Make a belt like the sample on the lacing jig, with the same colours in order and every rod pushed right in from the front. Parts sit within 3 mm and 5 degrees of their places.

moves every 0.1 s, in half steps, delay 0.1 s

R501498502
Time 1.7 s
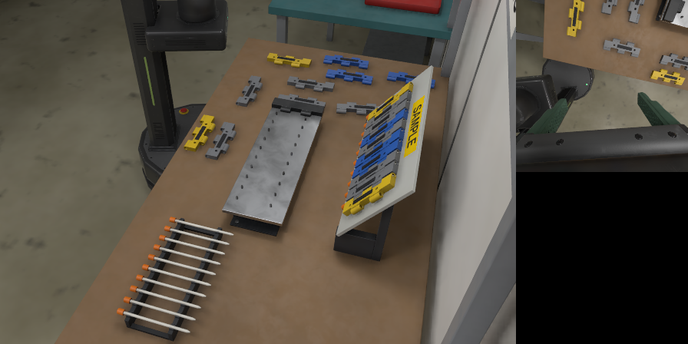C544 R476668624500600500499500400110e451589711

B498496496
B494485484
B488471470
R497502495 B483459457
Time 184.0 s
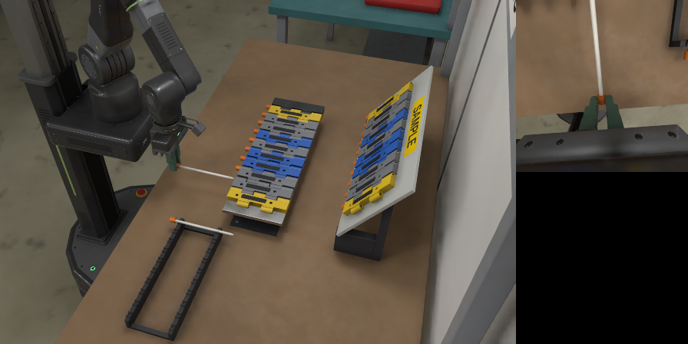C544 R448731501500600500468500405012e423596548

R540498487
R554500484
R567500478
R576500476
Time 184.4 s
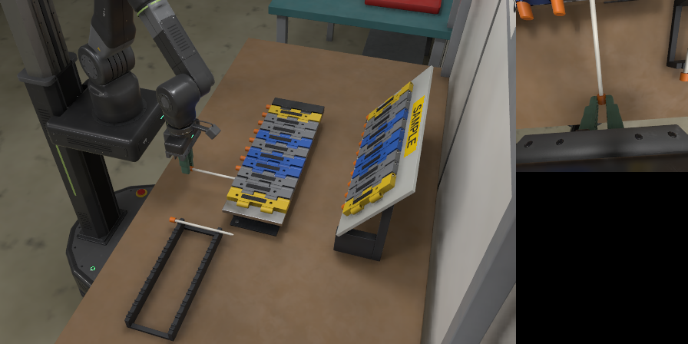C544 R458731497500600500468500405012e429599546

R582498474499500498500
R580498474
R572498477
R565500479
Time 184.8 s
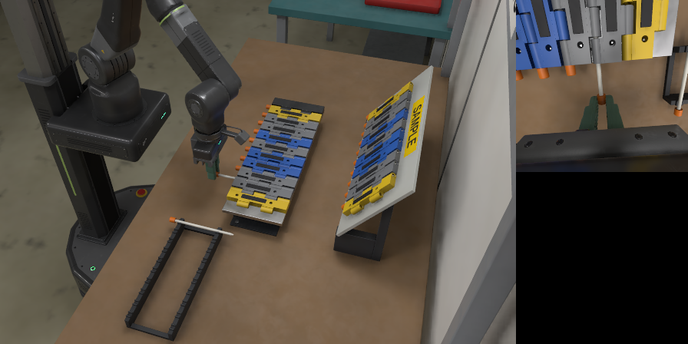C544 R476731491500600500468500405012e438604542

R548500485
R531498492
R514498496
hold
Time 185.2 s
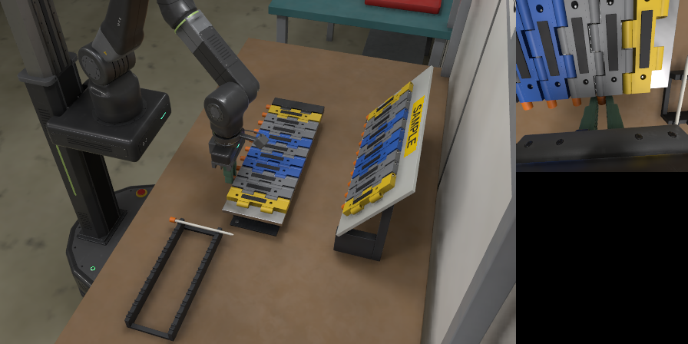C544 R482731489500600500468500405012e442606541

hold
R500498500500500500514
R500498500500500500507
hold
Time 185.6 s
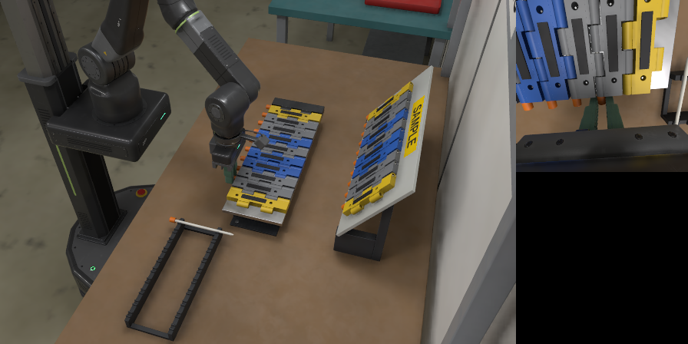C544 R482731489500600500468500405012e442607540

hold
hold
hold
R485490506
R461472510
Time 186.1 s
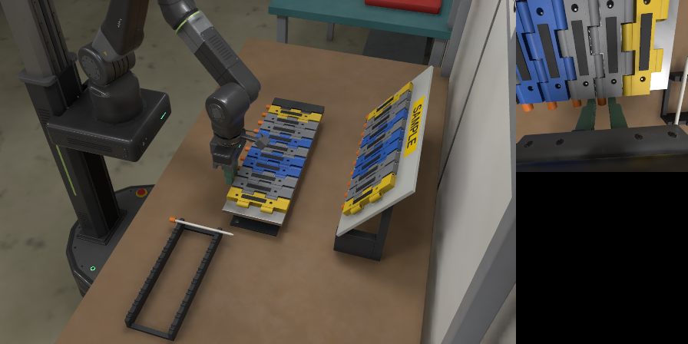C544 R482731489500600500468500405019e442606541

R436464502
R416468481
R409486454
R411504429
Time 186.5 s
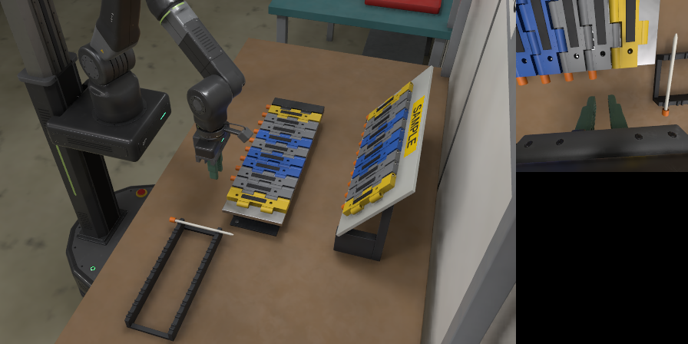C544 R468725487501600500468500405019e431601541

R415518413
R418524410
R430528425
R451532449
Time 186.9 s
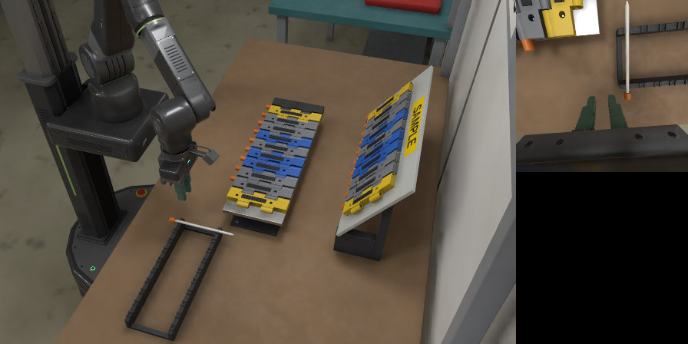C544 R449730467501600501468501405019e427605529

R474526472
R489514490
hold
hold
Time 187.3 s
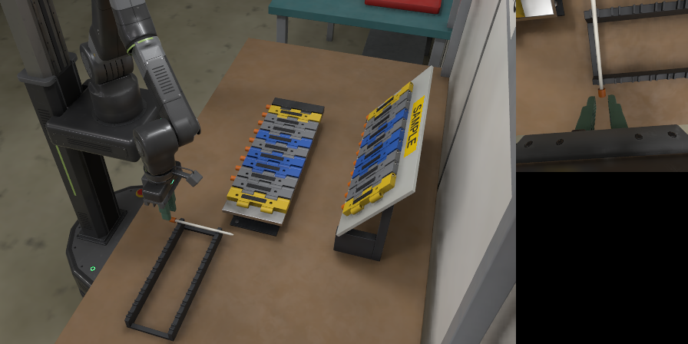C544 R445734463500600500468500405019e427608524

hold
R501510502
R501520502
R501526502
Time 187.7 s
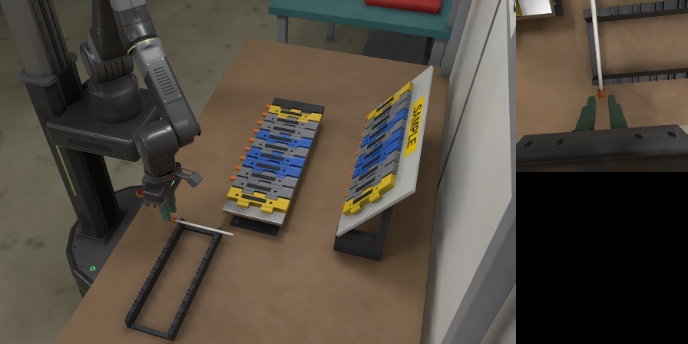C544 R446737463500600500468500405019e428609523

R499524502
R499516502
hold
hold
